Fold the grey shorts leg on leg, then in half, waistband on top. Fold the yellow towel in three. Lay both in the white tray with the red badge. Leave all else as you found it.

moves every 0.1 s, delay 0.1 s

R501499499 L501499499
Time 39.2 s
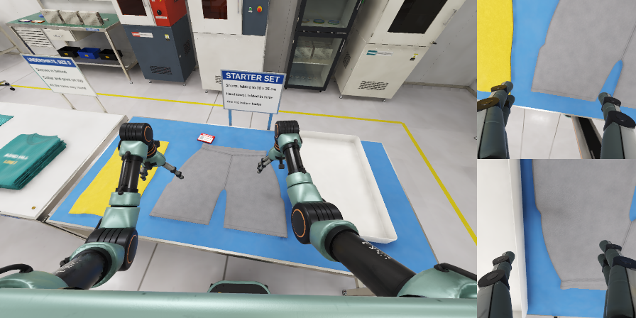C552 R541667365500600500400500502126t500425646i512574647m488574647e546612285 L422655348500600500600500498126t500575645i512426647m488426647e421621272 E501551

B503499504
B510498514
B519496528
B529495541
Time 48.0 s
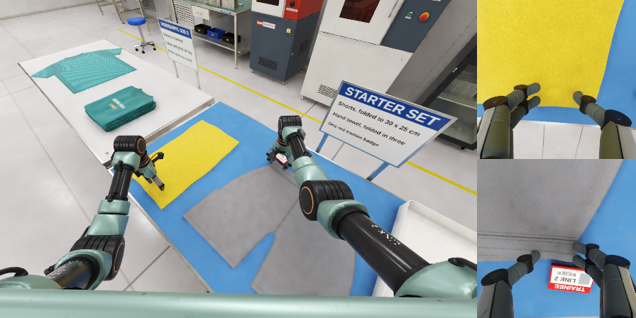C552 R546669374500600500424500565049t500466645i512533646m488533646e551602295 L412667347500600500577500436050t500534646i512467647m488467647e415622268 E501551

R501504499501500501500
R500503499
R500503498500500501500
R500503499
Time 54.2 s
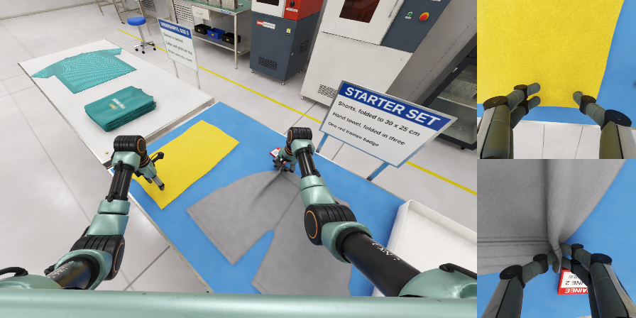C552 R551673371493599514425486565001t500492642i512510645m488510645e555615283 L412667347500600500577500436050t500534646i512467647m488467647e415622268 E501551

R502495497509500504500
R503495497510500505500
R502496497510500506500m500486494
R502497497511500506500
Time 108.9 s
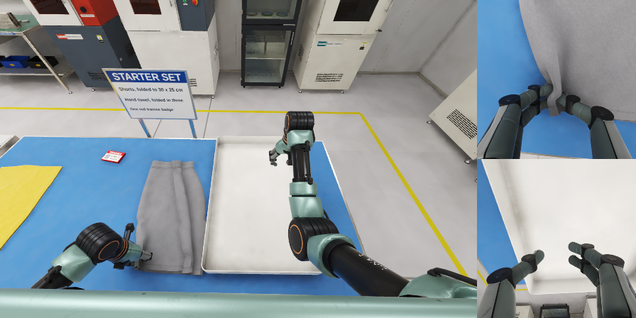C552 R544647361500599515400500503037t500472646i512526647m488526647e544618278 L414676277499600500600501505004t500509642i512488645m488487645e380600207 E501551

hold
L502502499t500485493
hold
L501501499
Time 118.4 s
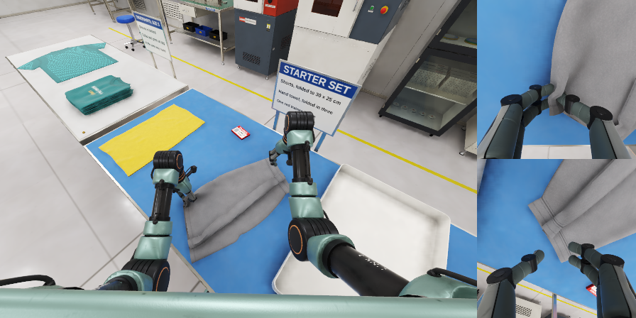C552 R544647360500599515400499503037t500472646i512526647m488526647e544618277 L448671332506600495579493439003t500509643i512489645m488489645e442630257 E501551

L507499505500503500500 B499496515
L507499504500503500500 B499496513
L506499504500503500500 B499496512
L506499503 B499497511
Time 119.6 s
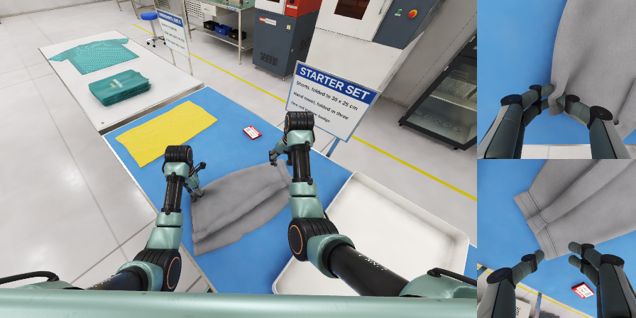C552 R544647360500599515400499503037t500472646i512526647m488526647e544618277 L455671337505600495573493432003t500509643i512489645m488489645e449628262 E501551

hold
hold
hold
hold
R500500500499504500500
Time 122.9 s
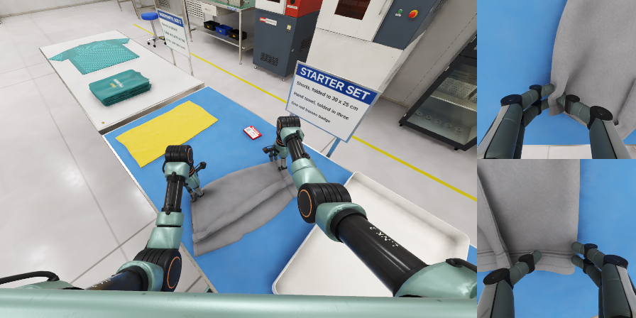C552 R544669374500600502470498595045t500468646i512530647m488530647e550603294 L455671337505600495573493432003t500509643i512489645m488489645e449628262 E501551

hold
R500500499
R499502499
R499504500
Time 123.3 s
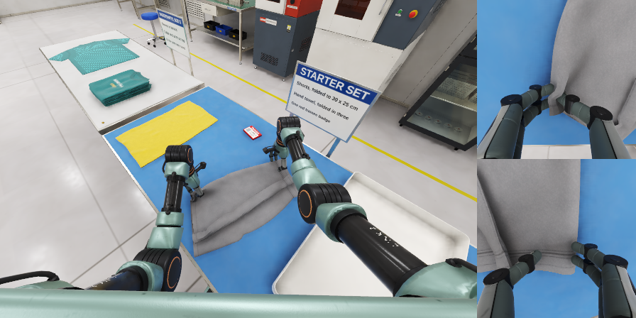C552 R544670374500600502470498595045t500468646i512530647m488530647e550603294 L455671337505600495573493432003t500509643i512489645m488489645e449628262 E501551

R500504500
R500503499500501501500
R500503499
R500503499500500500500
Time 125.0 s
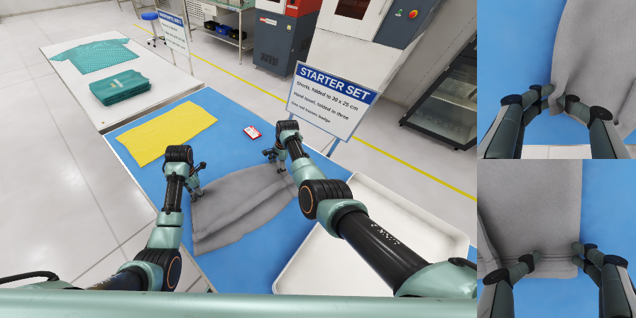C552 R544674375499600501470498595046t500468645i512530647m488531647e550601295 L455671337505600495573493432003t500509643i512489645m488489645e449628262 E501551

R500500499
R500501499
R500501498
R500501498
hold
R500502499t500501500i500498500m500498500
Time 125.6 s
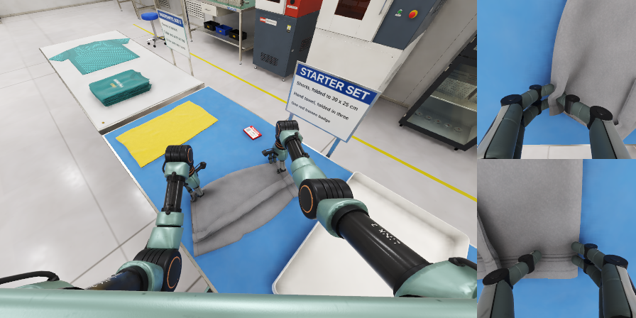C552 R544675375499600501470498595045t500468645i512530647m488531647e550601296 L455671337505600495573493432003t500509643i512489645m488489645e449628262 E501551

R500502498t500504499i500496499m500496499
R501502497t500510498i500492498m500492498
R501502496t500518495i500487497m500487497
R501501496t500522493i500484496m500484496
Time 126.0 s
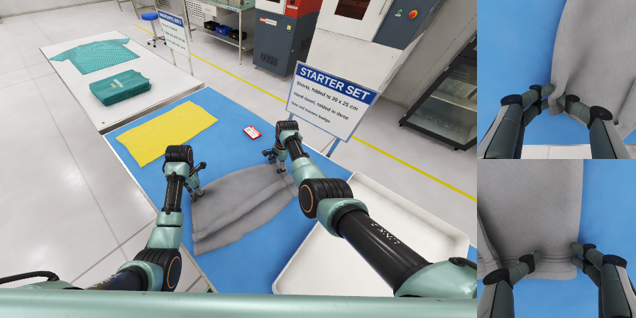C552 R544675375499600501470499595039t500471644i512527646m488528646e550601296 L455671337505600495573493432003t500509643i512489645m488489645e449628262 E501551

R501501497t500518494i500485496m500485496
R501501497t500511497i500489498m500490498
R501500497t500504501i500494500m500494500
R502501496t500501502i500497501m500497501
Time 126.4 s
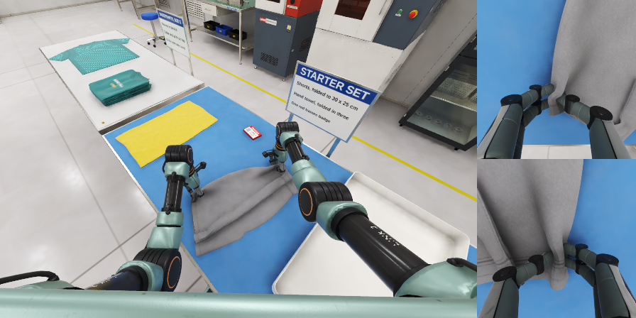C552 R544675374499600502470498595011t500488640i512515644m488516643e550603294 L455671337505600495573493432003t500509643i512489645m488489645e449628262 E501551

R502502496
R502502496
R502503495
Rt500502500i500495499m500495499
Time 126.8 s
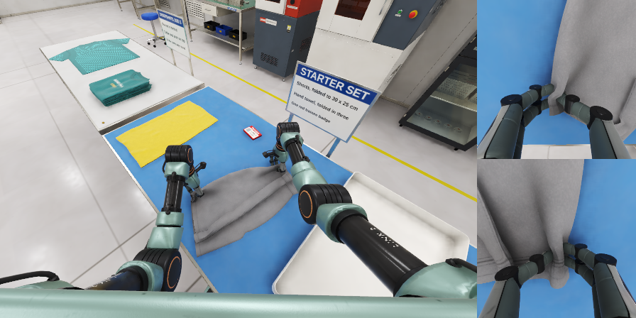C552 R545675373499600502470498595012t500487642i512516645m488516645e551604293 L455671337505600495573493432003t500509643i512489645m488489645e449628262 E501551

R501503495t500507498i500491498m500491498
R502503495t500511496i500488496m500488496
R502503494t500514494i500486495m500486495
Rt500514494i500486495m500486495
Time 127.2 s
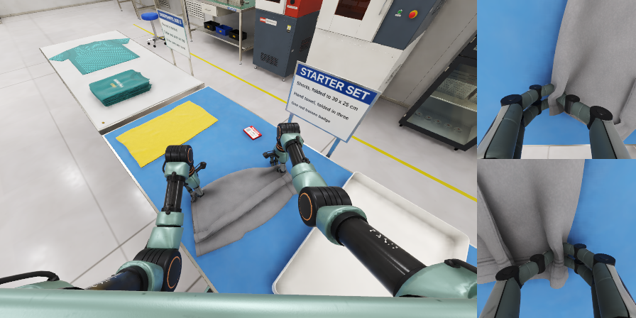C552 R545675373499600502470498595009t500488642i512514645m488515645e551605292 L455671337505600495573492432003t500509643i512489645m488489645e449628262 E501551

R501503495t500514494
R502503495m500486495
R502503494t500514494
Rm500485495
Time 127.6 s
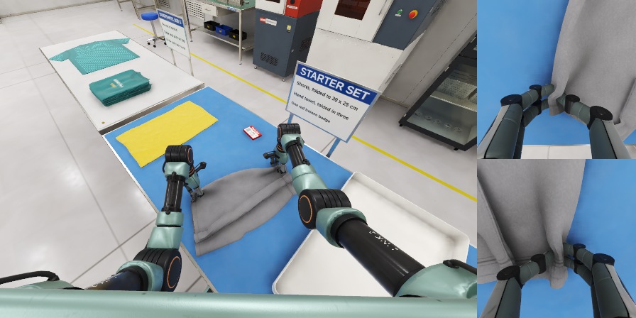C552 R545675372499600502470498595008t500489642i512513645m488515645e551606292 L455671337505600495573493432003t500509643i512489645m488489645e449628262 E501551

R501503495
R502503495t500515493i500486494
hold
R501503496
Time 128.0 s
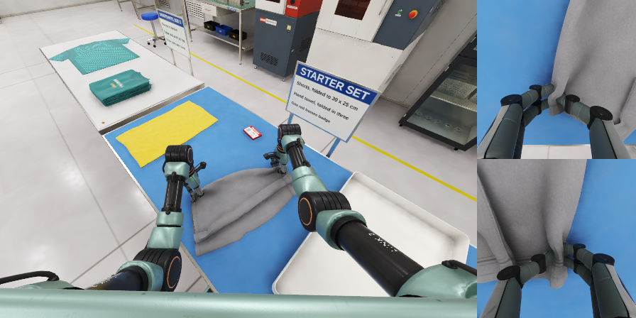C552 R545675371499600502470498595008t500489642i512513645m488514645e551607290 L455671337505600495573493432003t500509643i512489645m488489645e449628262 E501551

hold
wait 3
R501500496 L501497499501501499500
R502497496500500500500 L501494498502502498500
R502493496 L501492497503503498500
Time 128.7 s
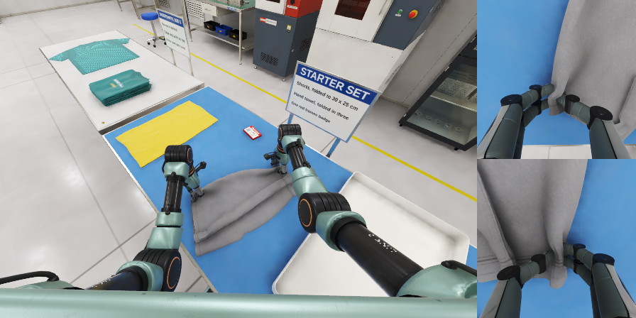C552 R545675370499600502470498595008t500489643i512513645m488514645e550608290 L455670337506600496572492431003t500509643i512489645m488489645e449628262 E501551

R502490496501500500500 L501491496504504498500
R502488496 L502489496504504497500
R502487496501499500500t500515493i500486495 L502489496504504497500
R503485497m500486494 L502489496504504497500
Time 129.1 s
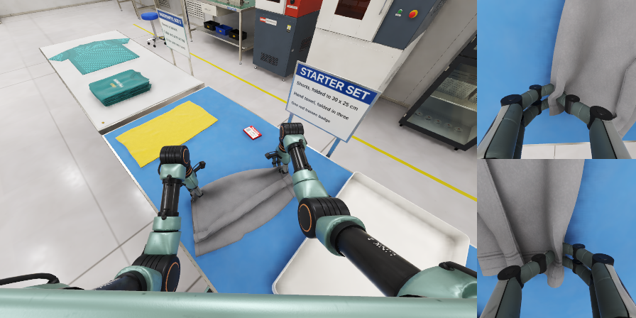C552 R546671369499600503470497595006t500489643i512512645m488513645e550610288 L456667336510599501568494427003t500509643i512489645m488489645e448629259 E501551

R503485496501500500500 L502488496505504496500
R503484496502500501500i500486494 L502487495505505496500
R503484496502500501500t500516492 L503486495504505496500
R503483495502499501500 L503485495504504495500
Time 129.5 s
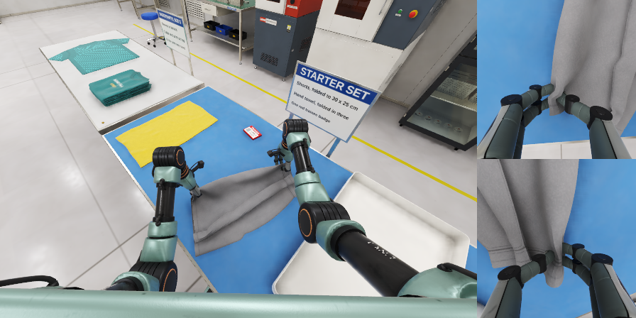C552 R547665368498600505469494595006t500489643i512512645m488513645e551612285 L457662335516599507563495422002t500508643i512489645m488489645e447630255 E501551

R503483495502499501500 L503485495505504495500i500513494
R504482495503500501500 L503485494505505495500m500514494
R504481494503500501500 L504484494505505495500
R504481493503499501500 L505483493504504495500t500484492
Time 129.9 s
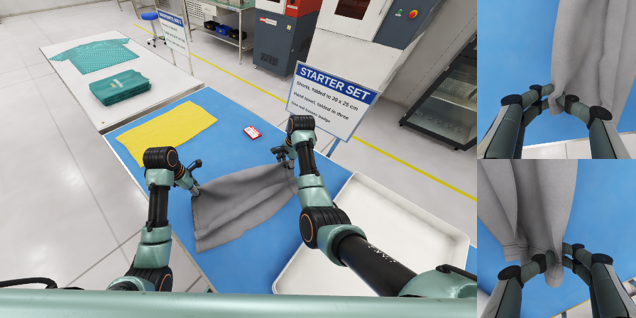C552 R549657366496599510469490594006t500489643i512512645m488513645e552615282 L459655333524596513556497417001t500508643i512490645m488490645e444631252 E501551

R505480494503499501500 L505482492504504494500
R506480494504499502500 L505481492504504494500
R506480493505499502500 L505481492503504494500
R506480492505499502500 L506481492503503494500
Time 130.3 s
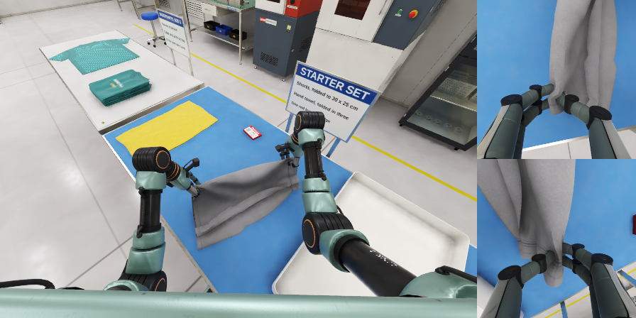C552 R551648364494599516467483593006t500489643i512512645m488513645e554618279 L461647330533593516551497414001t500508643i512489645m488490645e440632251 E501551

R506481492505499503500 L506481492503503493500t500484491
R507480492505499503500 L506480491502504493500
R507480492505499503500 L505481491501504494500
R506480492505499503500 L506481492502503493500
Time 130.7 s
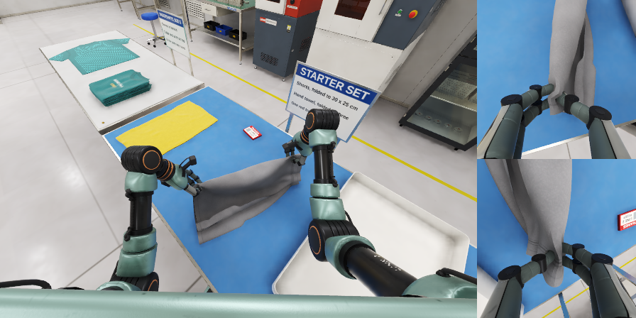C552 R554640361489597523467474591006t500489643i512512645m488513645e558620276 L464639326542589517546495411001t500507643i512490645m488490645e436632251 E501551

R506481492505499503500 L506481492502503493500
R506481492504499504500 L505481492501503494500
R506481493503500504500 L504481493501502494500
R506481493503500503500 L505482493501502494500
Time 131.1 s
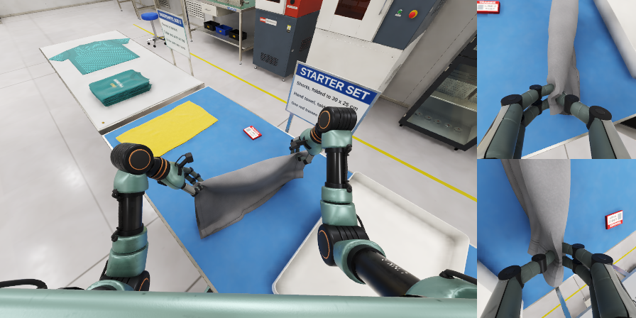C552 R556632358484594529468467589006t500489643i512512645m488513645e565621274 L466631324551584518542493410001t500507643i512490645m488490645e430631251 E501551

R505482493504499503500 L504483493501502494500
R505483493503499503500 L504483494500502494500
R505483494503499503500 L504483494500502494500
R504483495503499504500 L504484494500502495500
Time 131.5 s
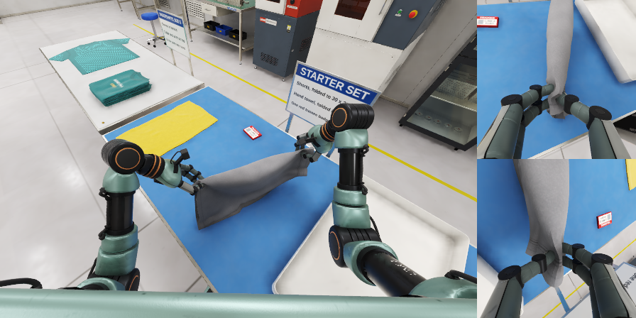C552 R558625356480592534468461587006t500490643i512512645m488513645e571620273 L468624321558579517539490408000t500507643i512490645m488490645e424630253 E501551

R504484494503499503500 L503485494500502495500
R505485494503500503500i500485494 L503486495500501495500
R504486494502500503500 L503486495499501495500
R503487495502500503500 L503487495499502495500
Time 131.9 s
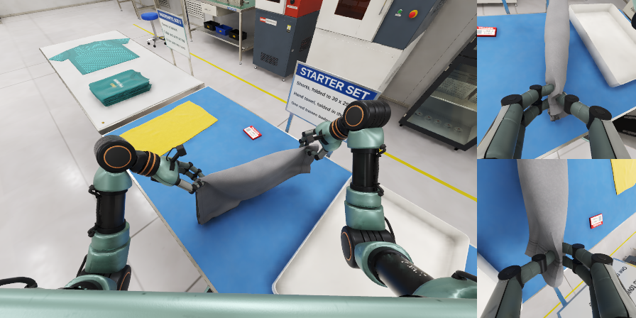C552 R560619354476590537469457585006t500490643i512512646m488513645e578619272 L470618319564575515537487408000t500507643i512490645m488490645e419628254 E501551

R503488496502499502500m500485494 L503488495499502496500
R503489495502499502500 L502489496499501496500i500513495
R503489495502500502500 L502490496500501496500
R502490496501500502500 L501492496500501497500
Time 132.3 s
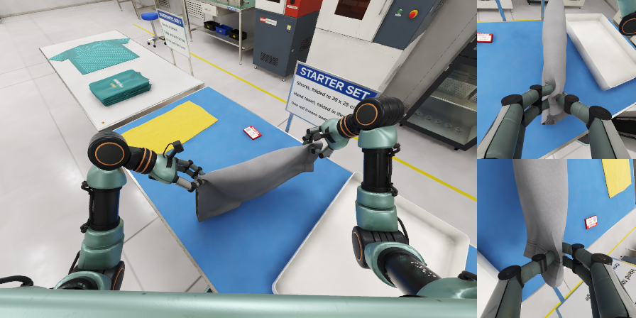C552 R561614352473588539470453583006t500490643i512512646m488513646e584618272 L471613318568572513534484407000t500507643i512490645m488490645e415627256 E501551

R502492497501500502500 L501493497500501498500
R501495498 L501495498
L500497499500500499500i500513494
hold
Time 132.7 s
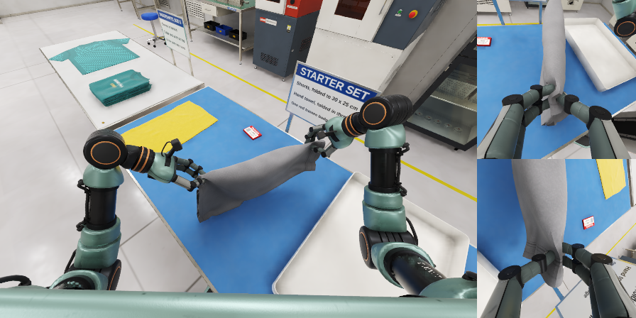C552 R561613352471587540471452583006t500490643i512512646m488513646e586617272 L472611317570571512533483407000t500507643i512491645m488491645e414626256 E501551

hold
hold
hold
hold
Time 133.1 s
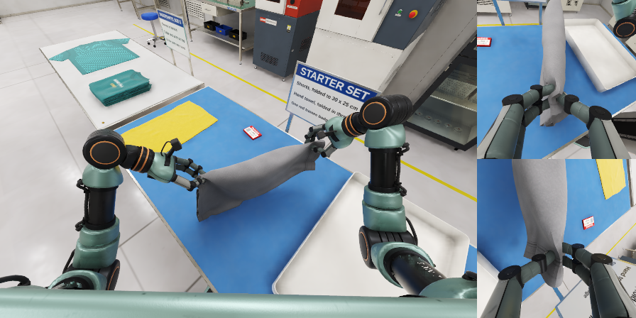C552 R562612352471587540471452583006t500490643i512512646m488513646e586617272 L472611317570570512533483407000t500507643i512491645m488491645e414626256 E501551

L499500498
hold
hold
hold
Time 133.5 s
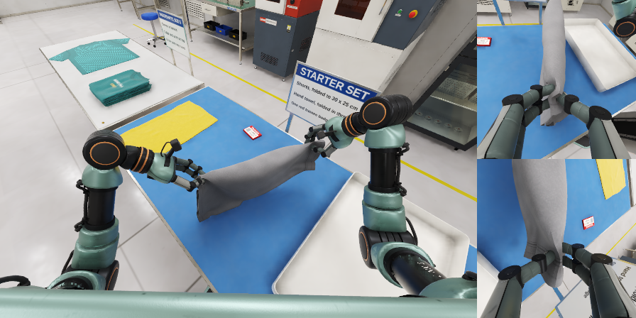C552 R562612352471587540471452583006t500490643i512512646m488513646e586617272 L471612317570570512533483407000t500507643i512491645m488491645e413626256 E501551

hold
hold
hold
hold
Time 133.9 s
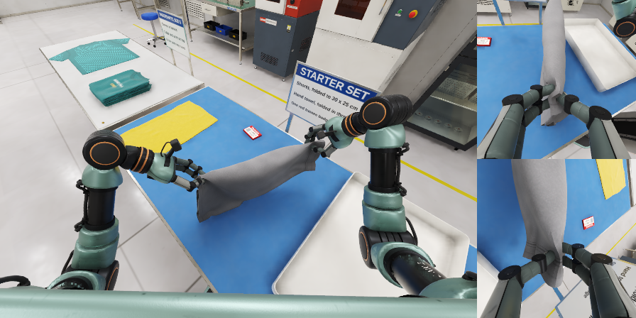C552 R561613352471587540471452583006t500490643i512512646m488513646e586617272 L471612317570570512533483407000t500507643i512491645m488491645e413626256 E501551

hold
hold
hold
hold
hold
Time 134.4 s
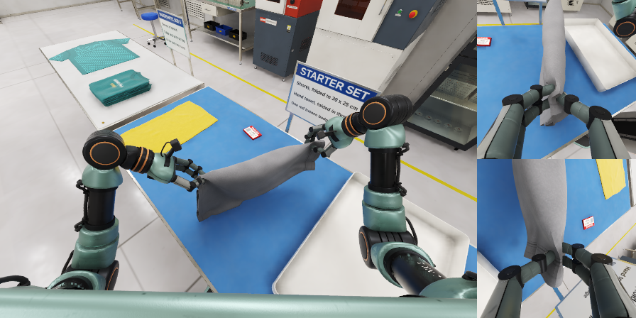C552 R561613352471587540471452583006t500490643i512512646m488513646e586617272 L471612317570570512533483407000t500507643i512491645m488491645e413626256 E501551

hold
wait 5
R500501499 L499501499
R500503500500500499500 L499504499500500501500
R499505500500500498500 L499506499
